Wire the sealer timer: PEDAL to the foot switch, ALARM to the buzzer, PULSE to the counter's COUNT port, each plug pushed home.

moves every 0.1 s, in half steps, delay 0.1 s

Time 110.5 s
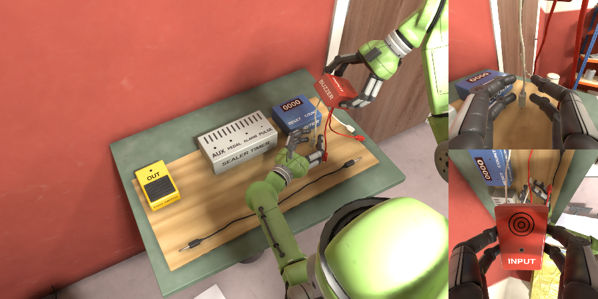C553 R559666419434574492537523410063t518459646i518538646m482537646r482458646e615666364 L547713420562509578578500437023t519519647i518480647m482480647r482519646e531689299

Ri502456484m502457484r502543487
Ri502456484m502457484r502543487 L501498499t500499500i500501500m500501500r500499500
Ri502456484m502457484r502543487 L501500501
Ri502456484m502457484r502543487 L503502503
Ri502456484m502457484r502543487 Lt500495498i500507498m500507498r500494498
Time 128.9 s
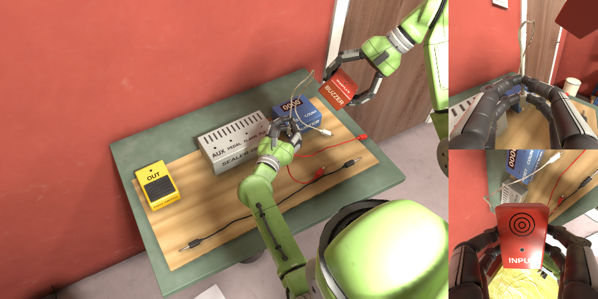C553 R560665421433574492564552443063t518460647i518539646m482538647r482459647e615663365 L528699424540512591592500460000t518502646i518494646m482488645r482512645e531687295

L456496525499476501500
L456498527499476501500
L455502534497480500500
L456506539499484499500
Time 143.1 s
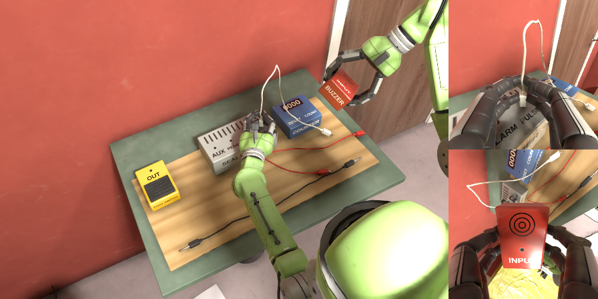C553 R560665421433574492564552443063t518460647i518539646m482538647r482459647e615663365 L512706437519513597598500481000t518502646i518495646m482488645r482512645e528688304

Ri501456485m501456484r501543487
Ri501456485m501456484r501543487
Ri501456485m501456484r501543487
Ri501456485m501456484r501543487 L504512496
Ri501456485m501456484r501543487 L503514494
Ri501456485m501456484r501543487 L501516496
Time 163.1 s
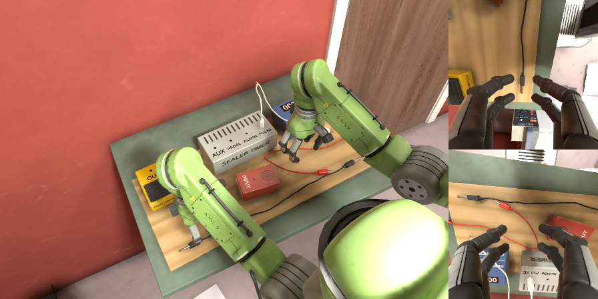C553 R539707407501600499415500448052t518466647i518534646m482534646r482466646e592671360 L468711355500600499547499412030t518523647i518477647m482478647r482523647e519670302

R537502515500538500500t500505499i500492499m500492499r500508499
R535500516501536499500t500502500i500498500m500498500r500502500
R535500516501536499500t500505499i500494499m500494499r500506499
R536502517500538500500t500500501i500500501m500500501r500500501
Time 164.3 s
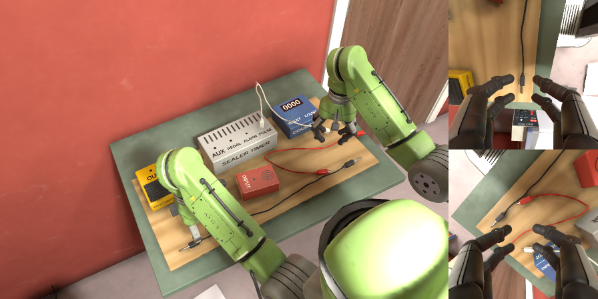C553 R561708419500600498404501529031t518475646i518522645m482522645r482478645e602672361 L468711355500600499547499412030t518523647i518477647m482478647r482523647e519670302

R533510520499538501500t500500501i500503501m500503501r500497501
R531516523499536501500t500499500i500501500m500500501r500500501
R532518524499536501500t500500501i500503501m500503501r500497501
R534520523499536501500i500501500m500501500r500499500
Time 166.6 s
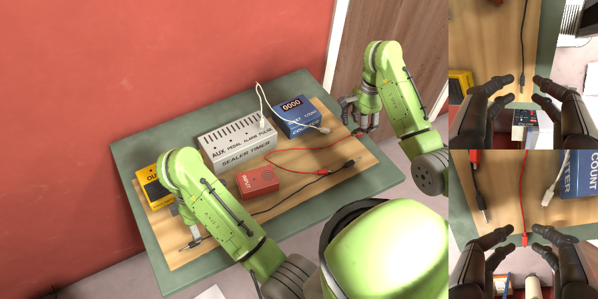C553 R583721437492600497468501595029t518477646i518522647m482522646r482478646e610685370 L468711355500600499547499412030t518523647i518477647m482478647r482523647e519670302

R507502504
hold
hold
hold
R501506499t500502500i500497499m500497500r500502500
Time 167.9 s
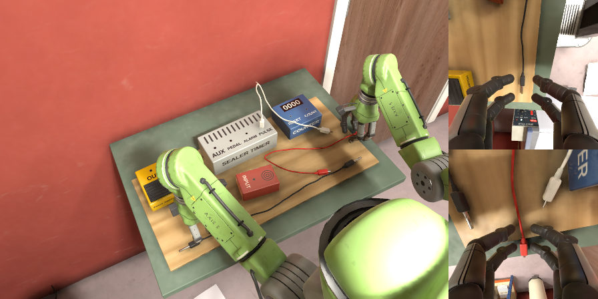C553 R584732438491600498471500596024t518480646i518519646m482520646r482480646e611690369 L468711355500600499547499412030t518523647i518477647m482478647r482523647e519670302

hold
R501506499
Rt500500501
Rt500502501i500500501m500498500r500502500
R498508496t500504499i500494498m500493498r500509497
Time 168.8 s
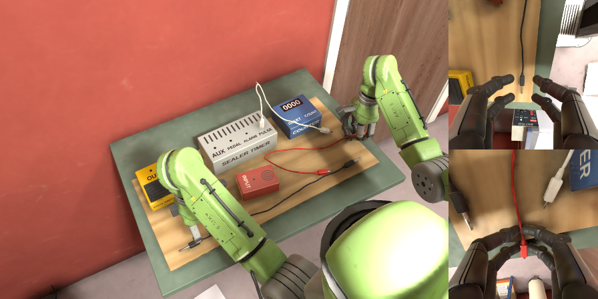C553 R583733438491600498472500596000t518489643i518505641m482512644r482488644e611690369 L468711355500600499547499412030t518523647i518477647m482478647r482523647e519670302

Ri500490496m500483493r500518493
Rt500516493i500480489m500472486r500529485
Rt500521489i500474484m500466480r500535479
Rt500521488i500473483r500536479
Rt500521488m500465479
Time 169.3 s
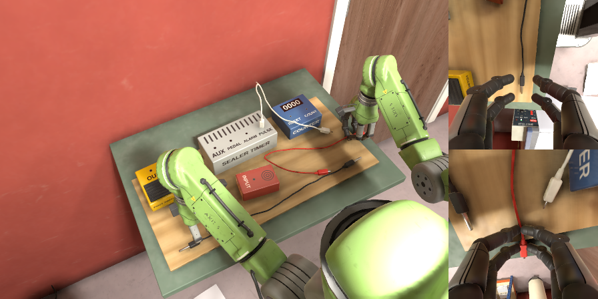C553 R583733438491600498472500596000t518492643i518503641m482512644r482488644e611690369 L468711355500600499547499412030t518523647i518477647m482478647r482523647e519670302

Rt500520489
Rr500536478
R498500496501500501500
R498478496509500505500m500465479
R498452496516500509500i500474483r500536478
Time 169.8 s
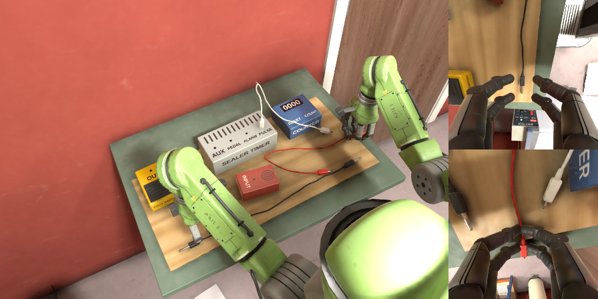C553 R583733438491600499472498596000t519492643i518503641m482512644r482489644e611690368 L468711355500600499547499412030t518523647i518477647m482478647r482523647e519670302

R497436492522500512500m500464478r500536478
R495438487525500515500t499521488
R494442483525500515500m500463477
R492446479526500513500r500536477
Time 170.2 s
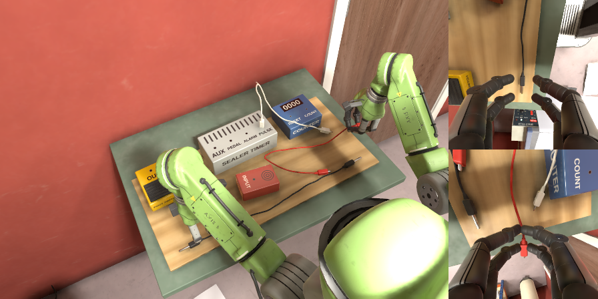C553 R582719437481596518473477594000t519492644i518503642m482512645r482489645e614693360 L468711355500600499547499412030t518523647i518477647m482478647r482523647e519670302

R491448478526500513500i500473482
R489454479523500513500r500537477
R491472486514500508500
R497490494
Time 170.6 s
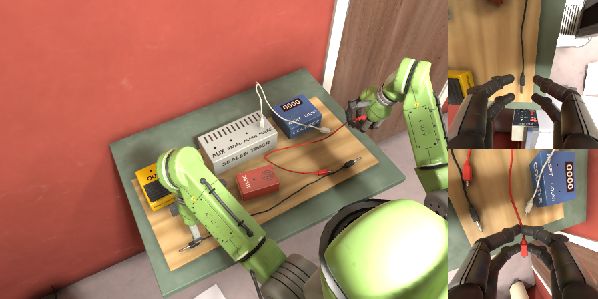C553 R580710433473591533476461589000t519492644i518503642m482512645r482489645e616695353 L468711355500600499547499412030t518523647i518477647m482478647r482523647e519670302

hold
hold
hold
hold
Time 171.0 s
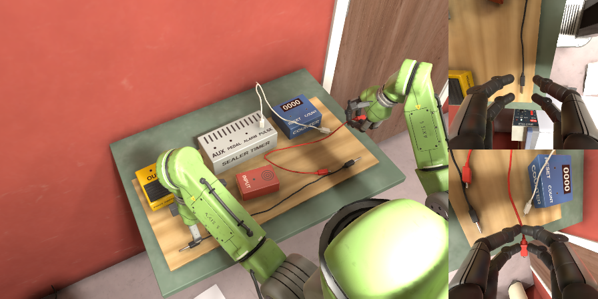C553 R579709433473590533476460588000t519492644i518503642m482513645r482489645e616696352 L468711355500600499547499412030t518523647i518477647m482478647r482523647e519670302

R498496493506484497500
R494492492509470490500
R491492492511466488500e499492499
R490492493511466488500
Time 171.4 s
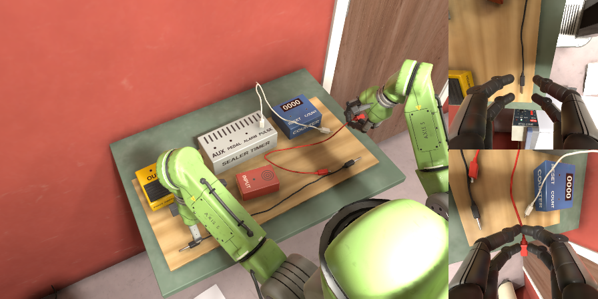C553 R578708432473590534459457581000t519492644i518503642m482513645r482489645e616695351 L468711355500600499547499412030t518523647i518477647m482478647r482523647e519670302

R488492492509464487500
R488492492509464487500
R490492493511466488500
R493492493511466488500
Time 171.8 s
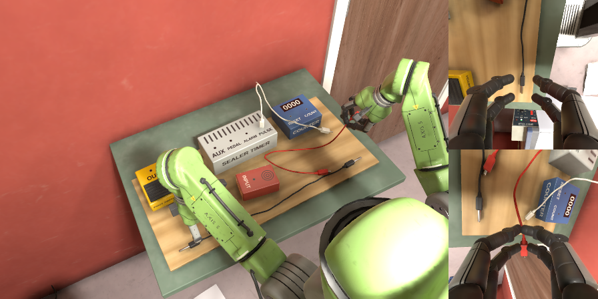C553 R576707431472590533436457563000t519492644i518503642m482513645r482489645e615694351 L468711355500600499547499412030t518523647i518477647m482478647r482523647e519670302

R493492493511466488500
R490494493512466487500
R491494492511466485500
R491492492509466487500r500537476
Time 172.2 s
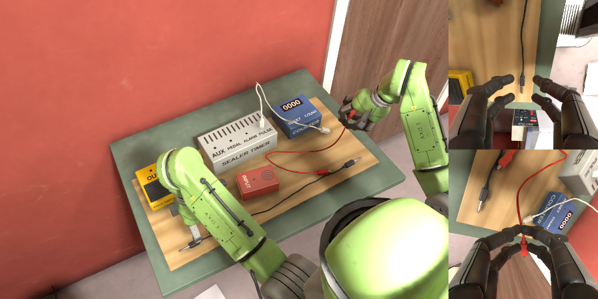C553 R574706430473590534420459544000t519492644i518503642m482513645r482489645e615694351 L468711355500600499547499412030t518523647i518477647m482478647r482523647e519670302

R491492492511464488500
R490492493511464488500
R490492493511466488500
R491494492509466487500
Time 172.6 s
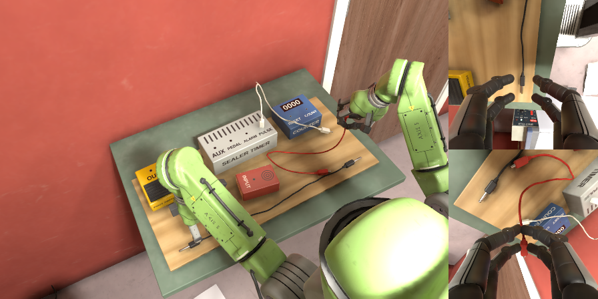C553 R571704429472590533407466515000t519492644i518503642m482513645r482489645e614693351 L468711355500600499547499412030t518523647i518477647m482478647r482523647e519670302

R491492492509466487500m500462477
R491492492511466488500
R491492492511466488500
R490494491511466488500t499521487
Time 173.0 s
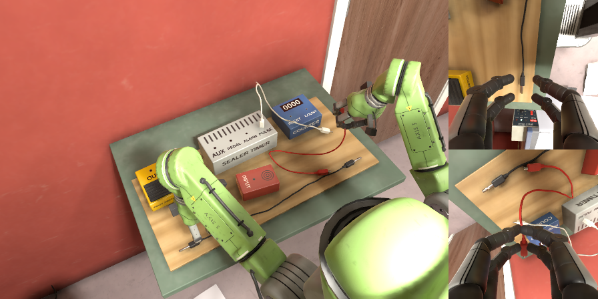C553 R569703427473590533404474492000t519492644i518503642m482512645r482489645e613692351 L468711355500600499547499412030t518523647i518477647m482478647r482523647e519670302

R490494491511466488500
R491492492509466487500m500462476
R491492492509464487500
R490492493512464487500
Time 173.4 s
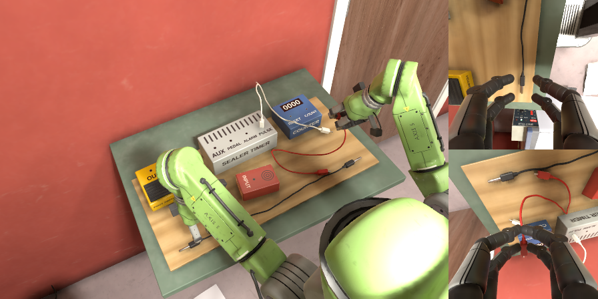C553 R567702426473590533409486462000t519492644i518502642m482512645r482489645e613691350 L468711355500600499547499412030t518523647i518477647m482478647r482523647e519670302

R490494493512464487500
R490494493511466488500
R490494493511466488500
R491492492511466488500
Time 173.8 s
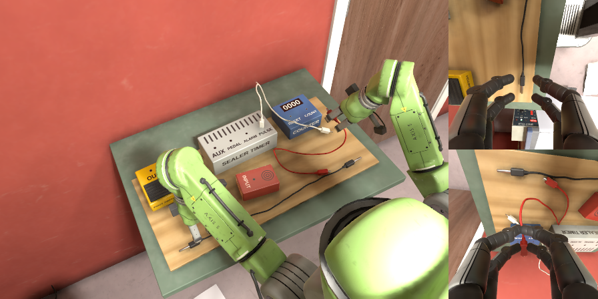C553 R564701425473590534421499439000t519492644i518502642m482512645r482489645e612690350 L468711355500600499547499412030t518523647i518477647m482478647r482523647e519670302

R493492493509466487500
R493492493509466487500t500524486
R491492495511466488500
R491494492511466488500
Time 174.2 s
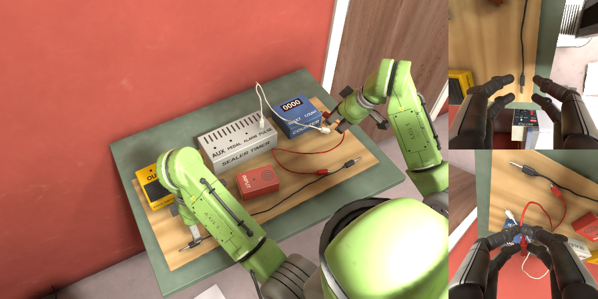C553 R562699424473590533437509423000t518490645i518502641m482512645r482489645e612689350 L468711355500600499547499412030t518523647i518477647m482478647r482523647e519670302

R493492490511466488500
R493492490512466487500
R491492492512464487500
R491494492509464487500
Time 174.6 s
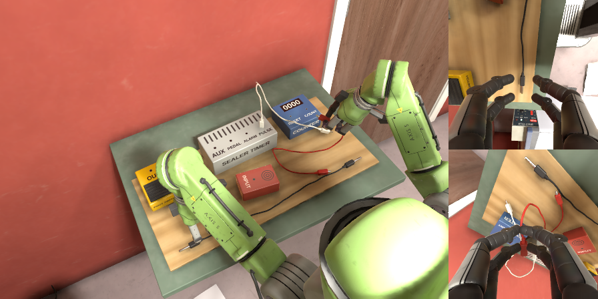C553 R560698422473590534460522411000t518490645i518502641m482512645r482489645e611688350 L468711355500600499547499412030t518523647i518477647m482478647r482523647e519670302

R491494492509466487500
R491494492511466488500
R491492492511466488500
R491490492511466488500
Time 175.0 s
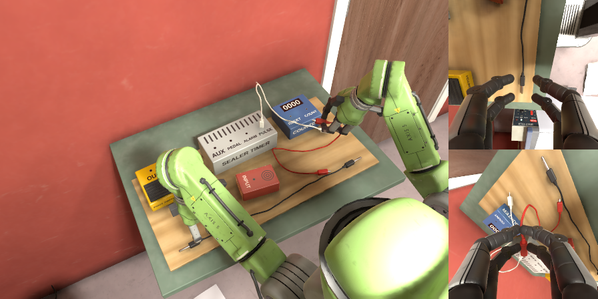C553 R558697421473590533490532406000t518490645i518502641m482512645r482489645e610686349 L468711355500600499547499412030t518523647i518477647m482478647r482523647e519670302

R491490492511466488500
R493494490509466487500
R494494492509466487500
R493494493511466488500
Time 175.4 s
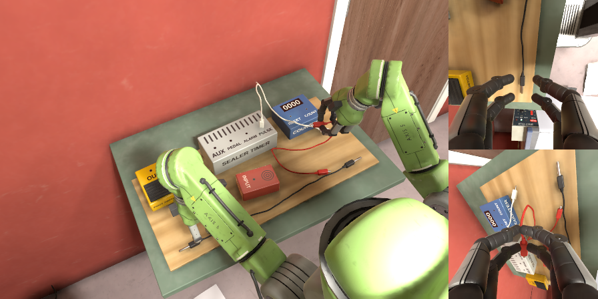C553 R556695419473590533518538409000t518490645i518502641m482512645r482489645e610684349 L468711355500600499547499412030t518523647i518477647m482478647r482523647e519670302

R491492495511466488500
R491494495511468488500
R496496496507480493500
hold
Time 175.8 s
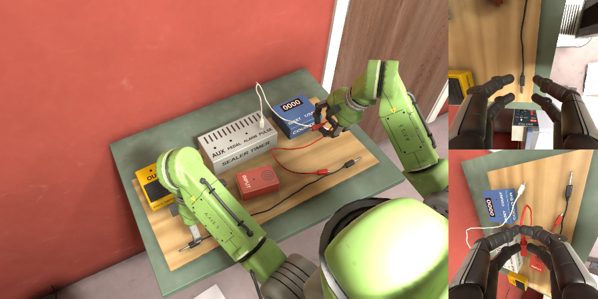C553 R554694419473590534539542418000t518490645i518502641m482512645r482489645e609683349 L468711355500600499547499412030t518523647i518477647m482478647r482523647e519670302

R501498499500498500500
hold
hold
hold
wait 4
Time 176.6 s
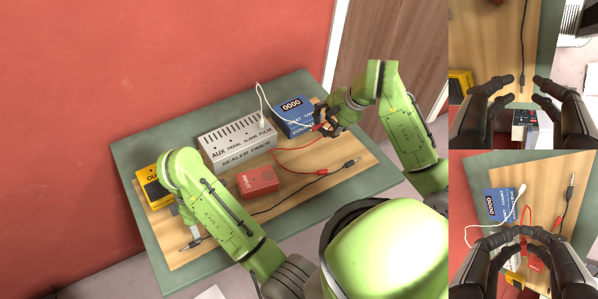C553 R554694419473590533540542419000t518490645i518502641m482512645r482489645e609683349 L468711355500600499547499412030t518523647i518477647m482478647r482523647e519670302

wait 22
R496500496506496497500
R487500493512492492500
R479500494521488486500
R473500494525486482500
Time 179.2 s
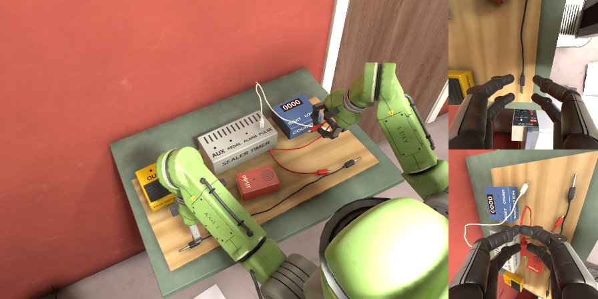C553 R552694418475589538545545423000t518490645i518502641m482512645r482489645e609684347 L468711355500600499547499412030t518523647i518477647m482478647r482523647e519670302

R470500491526482481500
R469500493529482480500
R470500494529482480500
R470502494528482482500
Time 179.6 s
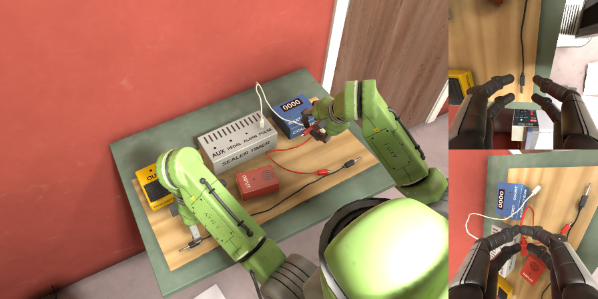C553 R546694418481584551559551437000t518490645i518501641m482512645r482489645e607685345 L468711355500600499547499412030t518523647i518477647m482478647r482523647e519670302

R471502493528482482500
R471502493528482482500
R471500493528482482500
R473500494528484482500
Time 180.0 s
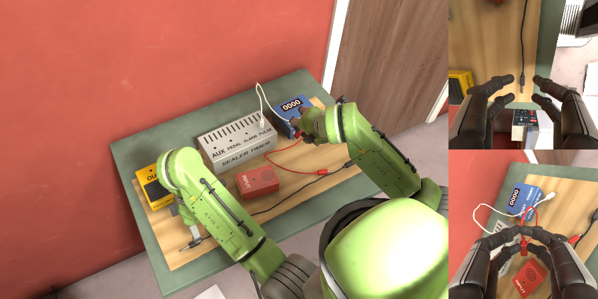C553 R539695417485575565574552457000t518490645i518501641m482512645r482489645e606686342 L468711355500600499547499412030t518523647i518477647m482478647r482523647e519670302

R474502493528484482500
R474504493528482482500
R471504493528482482500
R471502493528482482500
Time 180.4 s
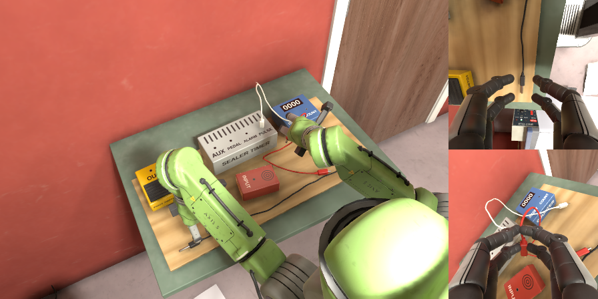C553 R533695416486563577585547477000t518490645i518501641m482512645r482489645e606688340 L468711355500600499547499412030t518523647i518477647m482478647r482523647e519670302

R473502494528482482500
R474504493528482482500
R474502493528482482500
R474502493529480480500
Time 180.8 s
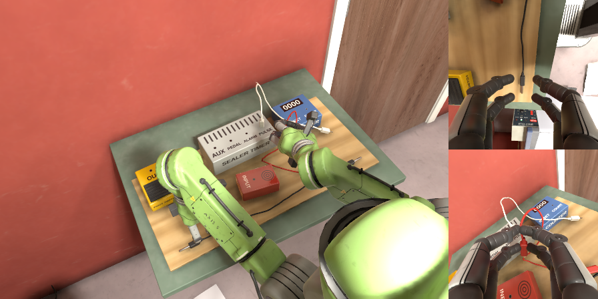C553 R526695415484548586593537497000t518490645i518501641m482512645r482489645e606689338 L468711355500600499547499412030t518523647i518477647m482478647r482523647e519670302

R474502493529480480500
R476502494528482482500
R474502495528482482500
R473504497528482482500
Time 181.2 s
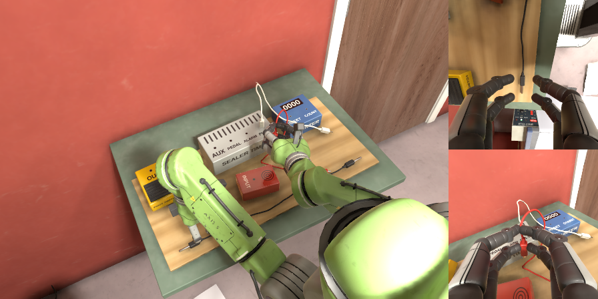C553 R519695414477531592597519518000t518490645i518501641m482512645r482489645e607691337 L468711355500600499547499412030t518523647i518477647m482478647r482523647e519670302

R470506503528482482500
R465508511525484485500
R462516533515490489500
R458518551507494495500
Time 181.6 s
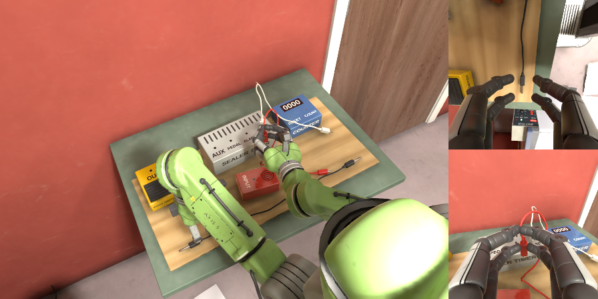C553 R511697416469517593595502532000t518490645i518501641m482512645r482489645e604692338 L468711355500600499547499412030t518523647i518477647m482478647r482523647e519670302

R457520561
R461520560
R474512544
R484506526
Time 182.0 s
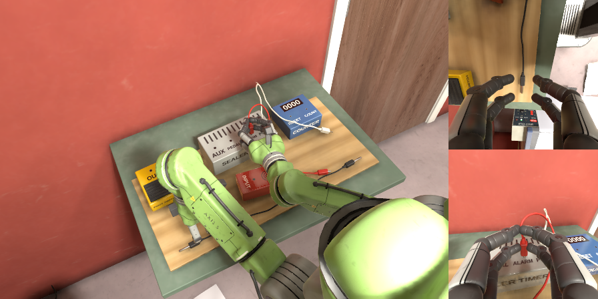C553 R503701427468515593594500533000t518490645i518501641m482512645r482489645e596691342 L468711355500600499547499412030t518523647i518477647m482478647r482523647e519670302

R495500512
hold
hold
hold
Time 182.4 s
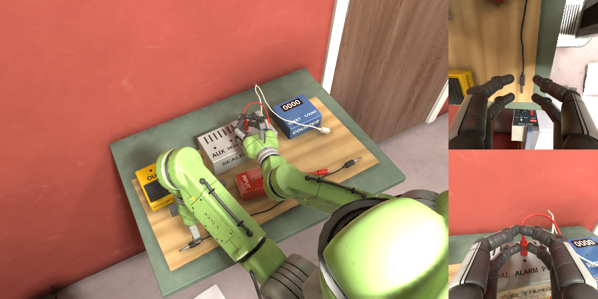C553 R501702431467515593594500533000t518490645i518501641m482512645r482489645e593690344 L468711355500600499547499412030t518523647i518477647m482478647r482523647e519670302

hold
hold
hold
R503498500
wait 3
R501502499
R501506499
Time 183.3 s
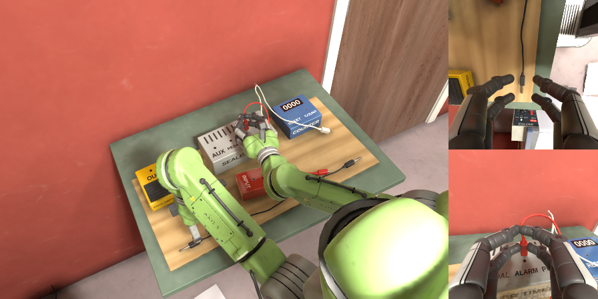C553 R501702431467516593594500533000t518490645i518501641m482512645r482489645e593690344 L468711355500600499547499412030t518523647i518477647m482478647r482523647e519670302

R501508499
R503506500
R503506500
R504506501
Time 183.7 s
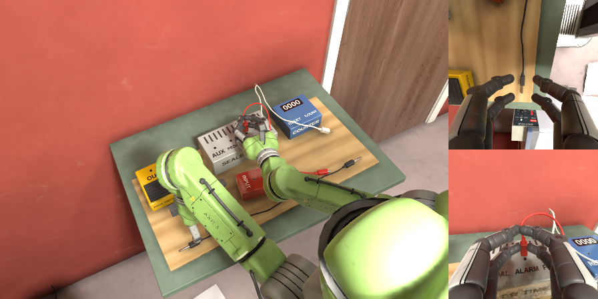C553 R500704431467516593594500533000t518490645i518501641m482512645r482489645e593690344 L468711355500600499547499412030t518523647i518477647m482478647r482523647e519670302

R504504501
hold
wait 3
R503498497
R503500497
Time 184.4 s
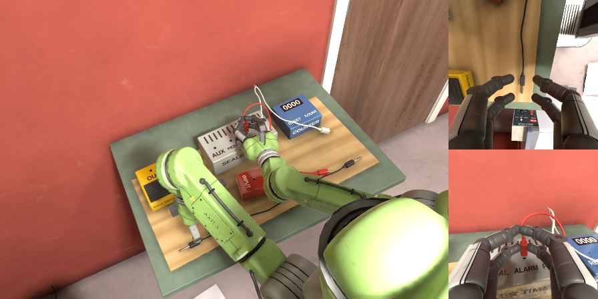C553 R501705431467516593594500533000t518490645i518501641m482512645r482489645e593690344 L468711355500600499547499412030t518523647i518477647m482478647r482523647e519670302

R503504497
R504508498
R503508500
hold
